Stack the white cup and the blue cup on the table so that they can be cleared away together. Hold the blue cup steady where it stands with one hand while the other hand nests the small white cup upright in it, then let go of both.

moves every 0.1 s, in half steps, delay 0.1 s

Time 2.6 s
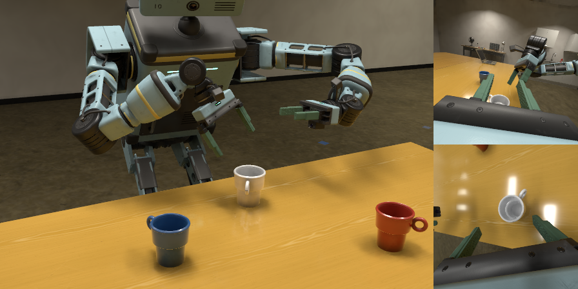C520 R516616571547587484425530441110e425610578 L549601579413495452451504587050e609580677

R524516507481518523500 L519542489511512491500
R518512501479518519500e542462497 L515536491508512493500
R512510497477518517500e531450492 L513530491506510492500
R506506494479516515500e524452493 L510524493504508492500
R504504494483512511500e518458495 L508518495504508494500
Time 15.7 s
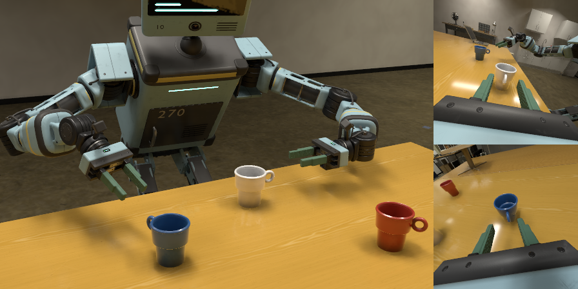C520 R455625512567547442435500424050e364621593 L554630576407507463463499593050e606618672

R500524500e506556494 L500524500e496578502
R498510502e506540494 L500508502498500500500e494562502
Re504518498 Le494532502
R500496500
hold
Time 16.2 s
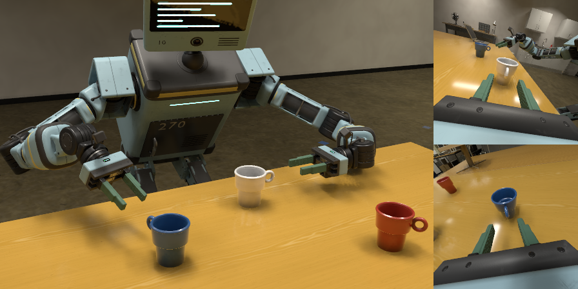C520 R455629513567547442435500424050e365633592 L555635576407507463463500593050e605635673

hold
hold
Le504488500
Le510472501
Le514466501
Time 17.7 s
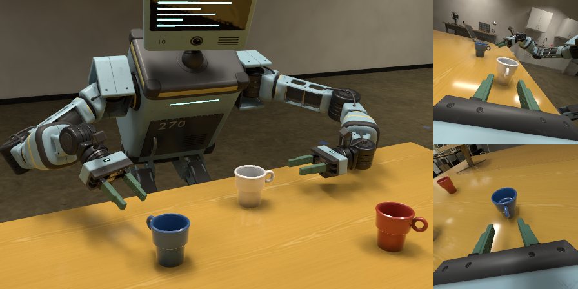C520 R455630513567547442435500424050e366633592 L555635576407507463463500593050e609615671

hold
R513510489500502500500 L482512497
R524520475 L462520494
R532528466500502498500 L447520485500498500500
R536528466 L441512478
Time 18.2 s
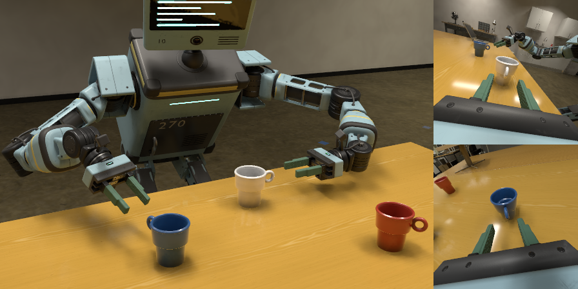C520 R458633509566547442434500425050e371636590 L549638575407507463463500593050e608615668

R536524470 L441506478e488500473
R530520472 L451504481
R521516479 L463502486
R515510487 L475502490
R508506495 L488500495
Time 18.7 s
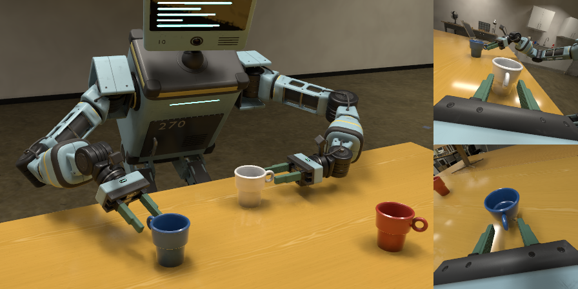C520 R466638501566547442434501425050e380640585 L536639570408507463463500593050e605616662

L496500498
hold
R500500500500500500460 L500500500500500500460
R500502500500500500460 L500500500500500500460
R500502498500500500460 L500500500500500500460
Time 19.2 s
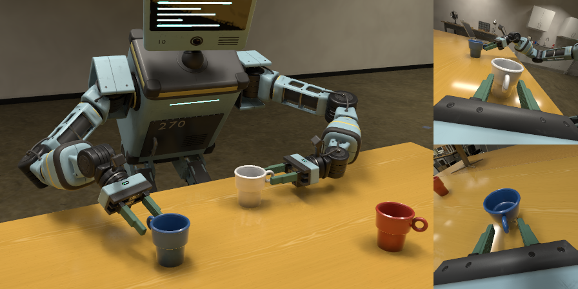C520 R467639501566547441434500425046e380640585 L535639569408507462462500593049e605616662

R500500500500500500469 L498500500500500500466
hold
R500500500 L500500500
hold
hold
L500480500
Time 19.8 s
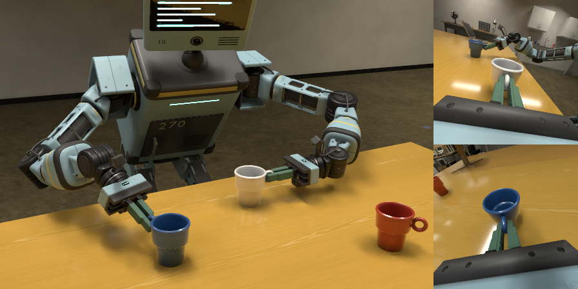C520 R467639501566547441434500425009e380640585 L535639569408507462462500593009e605616662

L498456498500498500500
L493432492500494500500
L485422481500488502500
L468426460500480502500e495460486
L452436441500476502500
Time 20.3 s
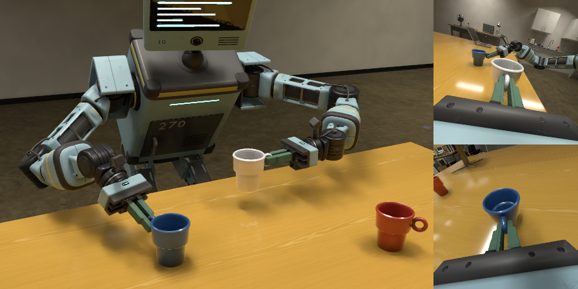C520 R467639501566547441434500425009e381640585 L531622564412507454453500589009e605607661

R500500500 L440456426500474500500
L435472418502472502500
L433482416502472502500
L433486416500470500500
L435486418500470500500
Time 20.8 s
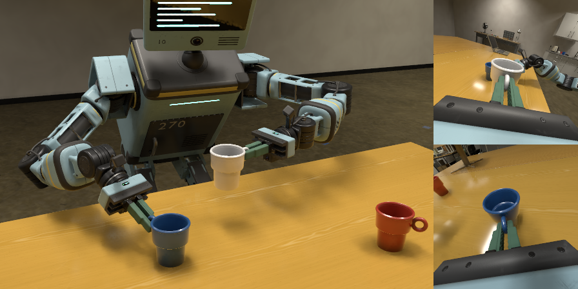C520 R467639501566547441434500425009e381640585 L515615544425507435434500576009e596604648

L433486418500470502500
L433486418500470502500
L433488418500472500500
L435488420500474500500
L435490422500474500500
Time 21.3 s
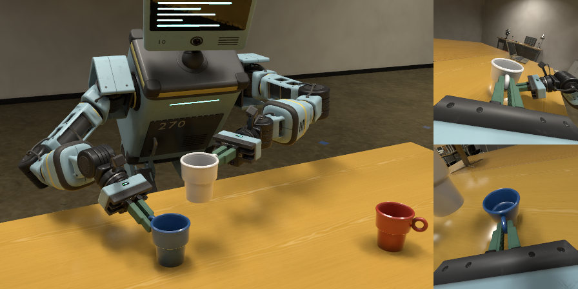C520 R467639501566547441434500425009e381640585 L497611521445507417417500555009e575602630

L438494428500480502500
L450500441500486502500
L467514458500492500500
L479522477500496500500
L491516489
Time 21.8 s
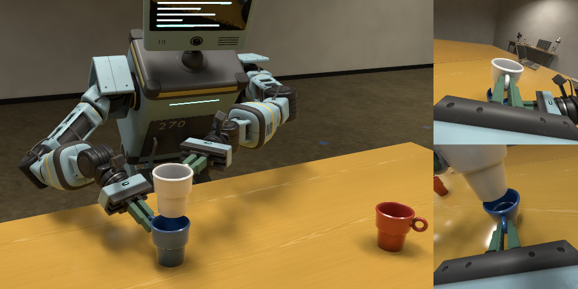C520 R467639501566547441434500425009e381640585 L483612505457507410410500543009e547603620

L496504496
hold
hold
L500508498
L498518494
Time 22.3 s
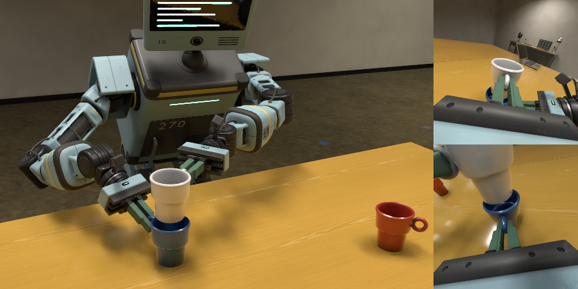C520 R467639501566547441434500425009e381640585 L483613504458507410409500543009e546604619

L498526494
L500528498
L502532500
L502532500
L500530500
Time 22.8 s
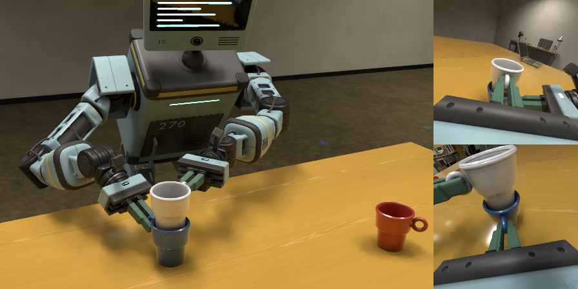C520 R467639501566547441434500425009e381640585 L483620504458507410410500543009e544610620

L498528502
L500524502
L500516500
L500508500
hold
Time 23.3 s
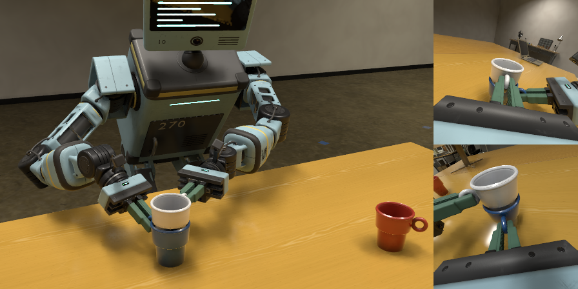C520 R467639501566547441434500425009e381640585 L482626504457506410410500543009e543617620

hold
R500500500500500500540 L500506498502500498540
R500500500500500500540 L500506498502500498540
R500500500500500500539 L500504500502500500539
hold
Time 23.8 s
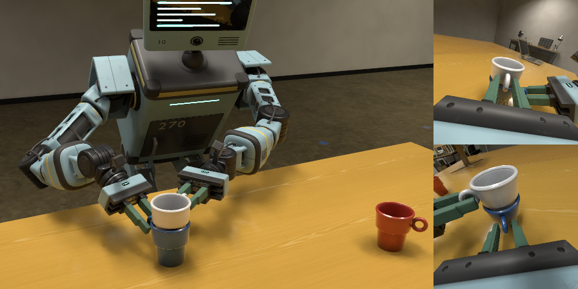C520 R467639501566547441434500425040e381640585 L482627504457507410410500543040e543617620

hold
hold
R498498502 L502500502
R483488517 L511498523e538506508
R464474532 L523494548e573508517
R449462543 L534490566e593502524
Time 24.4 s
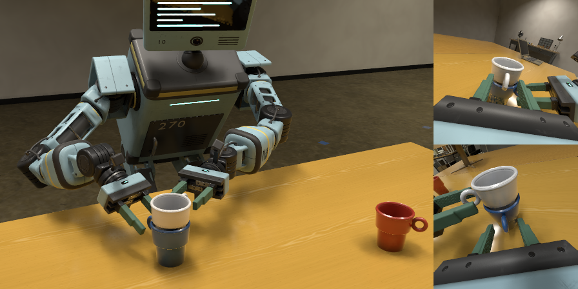C520 R464637503566547441433500425050e376638587 L484627507457507410410500543051e552618622

R445456547500500500540 L535484576500500498540e594496530
R447452547500500500540 L534472574500500498540e584484531
R451446543500500500540 L530460566500502500540e572472528
R458450535502500500540 L525460556500502500540e559468526
R470462528502500500529 L520468541500500500531
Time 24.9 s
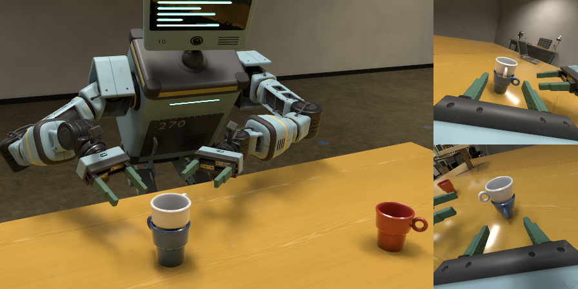C520 R452625515566546441433500426080e362630594 L492620525458507410410500543079e570615628

R483478515 L511480523
hold
R500500498
hold
hold
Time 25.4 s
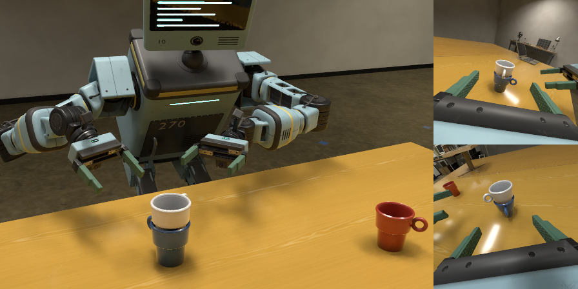C520 R447620518566547441433500426109e358626597 L495616531458507410409500542110e576611631

hold
L500500500
hold
hold
hold
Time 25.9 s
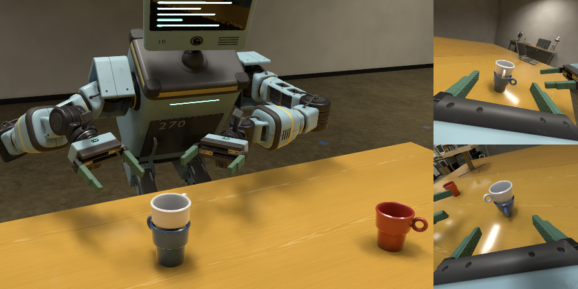C520 R448620518566547441433500426109e358626597 L495616531458507410409500543110e576611631

hold
hold
hold
hold
hold
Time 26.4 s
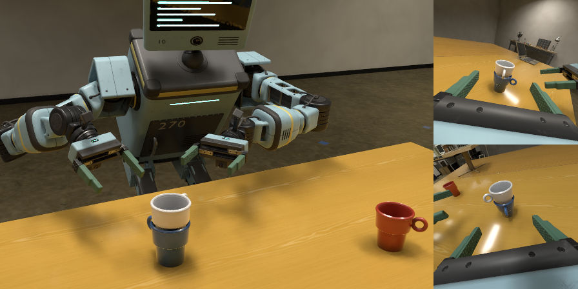C520 R448620518566547441433500426109e358626597 L495616531458507410409500543110e576611631

done
